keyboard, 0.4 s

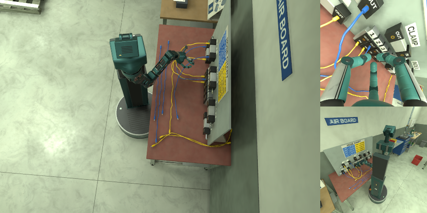R 304 1864 955, 80 55 -24, 1 -41 -91, 16, tips 0 -16 152, 14 8 152, -14 8 152. Base. Camera 2122, 3 95 30, 100 -3 0

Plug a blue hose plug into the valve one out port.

> a25 f30 s67 i1 e15 j2
